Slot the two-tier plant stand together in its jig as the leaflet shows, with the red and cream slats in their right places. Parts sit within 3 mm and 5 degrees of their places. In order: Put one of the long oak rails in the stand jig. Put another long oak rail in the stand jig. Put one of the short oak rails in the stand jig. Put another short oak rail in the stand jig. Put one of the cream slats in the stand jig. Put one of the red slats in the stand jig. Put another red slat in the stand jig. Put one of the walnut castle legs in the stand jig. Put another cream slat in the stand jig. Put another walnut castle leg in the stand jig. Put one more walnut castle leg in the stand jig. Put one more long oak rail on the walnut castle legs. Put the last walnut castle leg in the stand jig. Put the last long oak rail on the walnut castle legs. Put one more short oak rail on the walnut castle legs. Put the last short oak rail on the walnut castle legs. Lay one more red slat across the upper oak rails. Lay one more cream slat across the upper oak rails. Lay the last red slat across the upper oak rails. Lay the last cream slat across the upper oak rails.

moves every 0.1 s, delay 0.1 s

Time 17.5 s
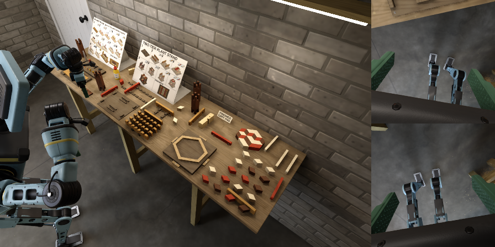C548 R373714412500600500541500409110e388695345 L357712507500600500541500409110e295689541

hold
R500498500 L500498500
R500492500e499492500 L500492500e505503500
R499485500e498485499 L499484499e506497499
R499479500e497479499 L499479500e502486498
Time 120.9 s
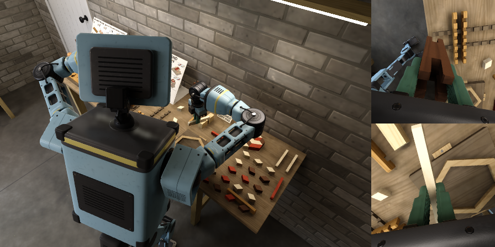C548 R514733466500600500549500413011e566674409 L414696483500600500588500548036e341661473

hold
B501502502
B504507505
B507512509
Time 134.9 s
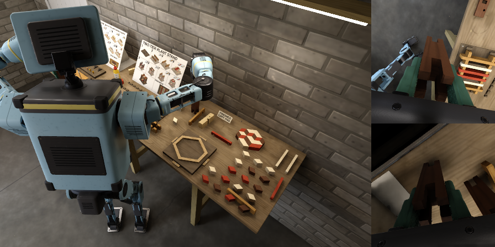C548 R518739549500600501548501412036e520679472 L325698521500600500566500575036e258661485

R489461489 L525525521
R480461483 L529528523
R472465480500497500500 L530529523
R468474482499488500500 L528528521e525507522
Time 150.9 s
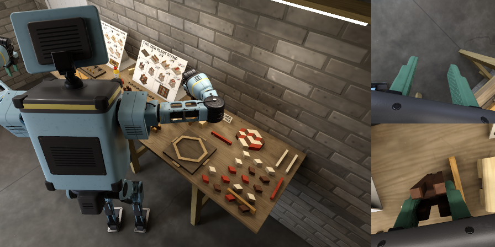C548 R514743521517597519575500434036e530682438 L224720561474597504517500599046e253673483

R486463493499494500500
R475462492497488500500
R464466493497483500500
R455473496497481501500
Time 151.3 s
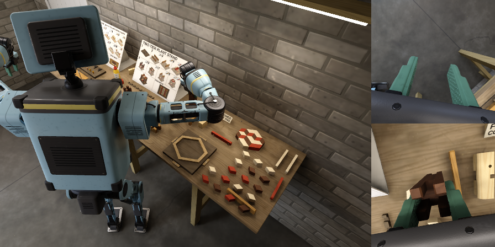C548 R508729518515597519580499440036e530681437 L224720561474597504517500599046e253673483

R450479498497481501500
R448484500497481501500e497488528
R446488499498480501500e494486530
R444490497498480502500e492487531
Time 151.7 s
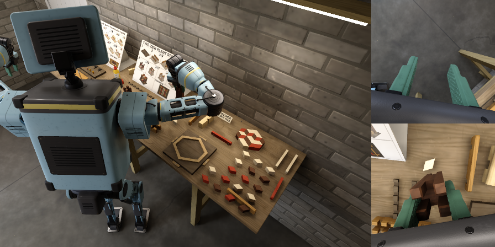C548 R488720517509598519594498465036e529678446 L224720561474596504517500599046e253673483

R444494496498481502500e490487533
R444495497499481501500
R444498499500481501500
R443501501500480502500
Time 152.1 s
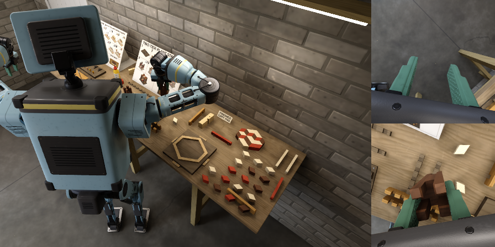C548 R464716516502598518600499494036e524671461 L224720561474597504517500599046e253672483

R443501500500480502500e476488541
R443500498500481502500e472487541
R443502498501481502500e468491541
R443505500501481501500e464495542
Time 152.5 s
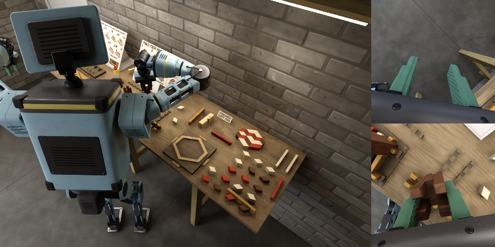C548 R439716516495598518597501523036e514666479 L224720561474596504517500599046e253673483

R442506500501480502500e461495539
R443508499502481502500
R445509500503481502500
R449512501502481502500
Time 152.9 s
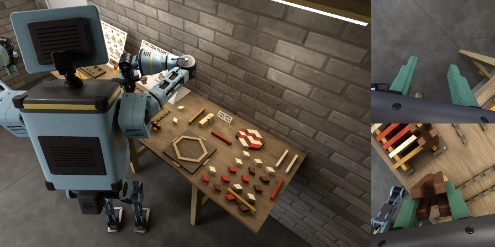C548 R415719515488598517587502549036e497664496 L224720561474596504517500599046e253673483

R455515502502483501500
R463517503503486501500e470507518
R474518502502489501500e480509512
R485516501502491501500e489508506
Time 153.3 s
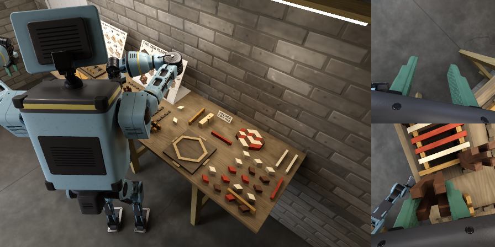C548 R395725516483597517572501570036e481668506 L224721561474597504517500599046e253673483

R493510501501495501500
hold
hold
hold
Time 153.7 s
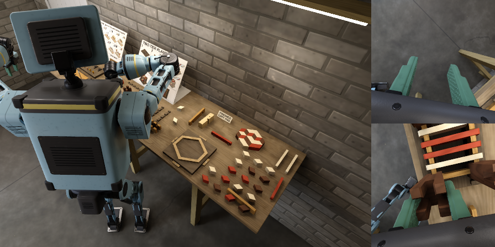C548 R390730516480597516566501575036e478670508 L224720561474597504517500599046e253673483

hold
hold
R501500500
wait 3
R499502500
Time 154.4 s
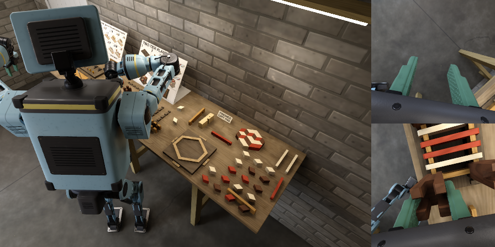C548 R391730516480597517566501575036e478670508 L224720561474597504517500599046e253673483

R497505500
hold
hold
hold
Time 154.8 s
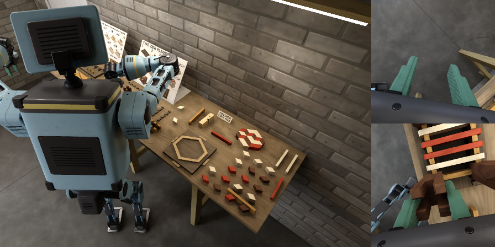C548 R390731516480597516566501575036e478671508 L224720561474597504517500599046e253673483

R500501501
R500504501
R499507501
R499509501
R500507501
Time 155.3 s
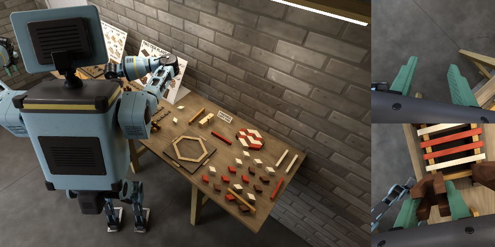C548 R390734516480597516566500575036e477672509 L224720561474597504517500599046e253673483

hold
hold
R499506501
R498513501
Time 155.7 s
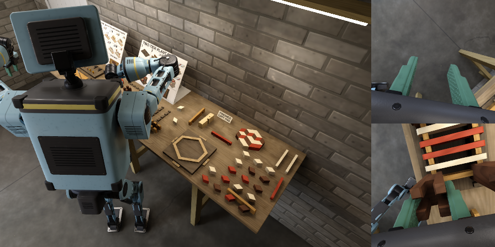C548 R390735516480597516566501575036e477673509 L224720561474597504517500599046e253673483

R498517501
R499516500501500501500
R499510500
hold
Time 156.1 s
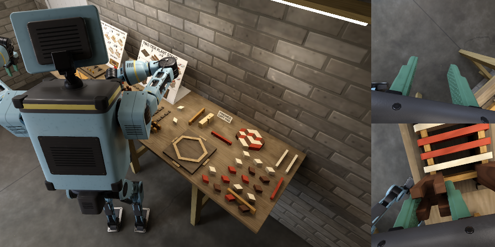C548 R390741516481597517566500575036e476677509 L224720561474597504517500599046e253673483

hold
hold
R499502501500500500514
R498501501500500500510
hold
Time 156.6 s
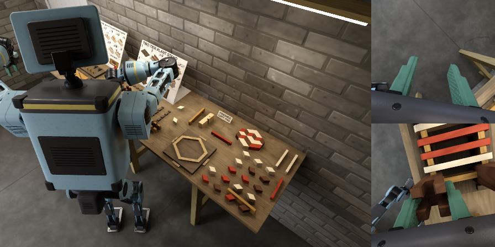C548 R389741516481597517566500575036e476677509 L224720561474597504517500599046e253673483

R500497499
R503485498
R504472497
R506465497499503501500
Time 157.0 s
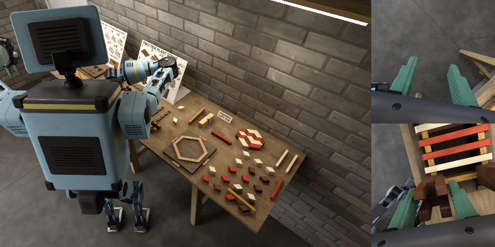C548 R389739516481597517566500575046e477676509 L224721561474597504517500599046e253673483

R510466497498507501500
R520476497496515501500e518485490
R529488498493524502500e526491486
R535497499492529502500
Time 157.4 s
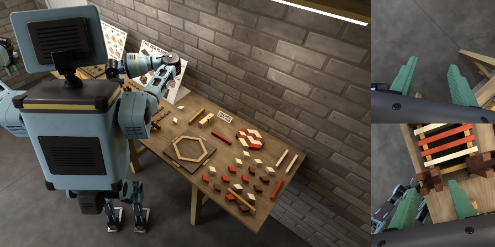C548 R394726515481597516574503567046e482668506 L224721561474597504517500599046e253673483

R538501501492531502500
R539505502492532501500
R539506502493533501500
R539507503493533501500
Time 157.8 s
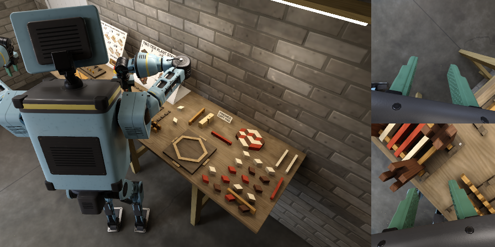C548 R410726515485598513596512527046e495669498 L224721561474597504517500599046e253673483

R539507502493533501500e527504477
R539507502494533500500e524503477
R538507502494532500500e523504476
R538509501494532500500e522505475 L500499500
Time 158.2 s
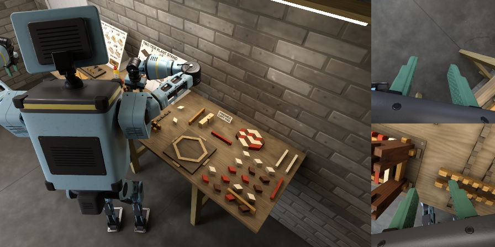C548 R427729516489599509596513476046e507671489 L224721561474597504517500599046e253673483

R538511500495533500500
R537511500495533499500
R537511500495533499500
R537513500496533499500
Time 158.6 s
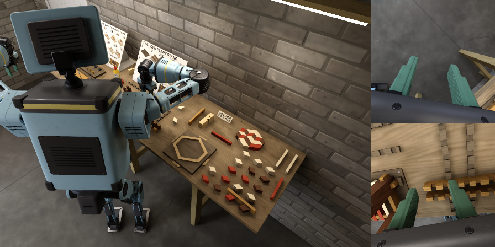C548 R443733517493600506573509433046e516674478 L224720561474597504517500599046e253673483

R538514501496533498500
R538515502497532498500
R536516502497532498500
R530518501497529498500e507503485
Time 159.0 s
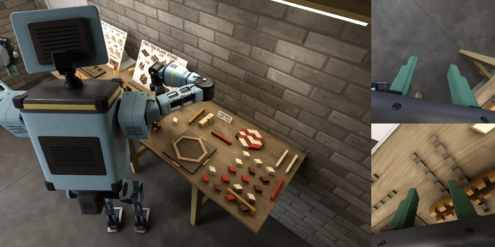C548 R459739517497600503533504406046e522678468 L224720561474597504517500599046e253673483

R522519501498524498500
R512513501499514498500
R504505500500505499500
hold
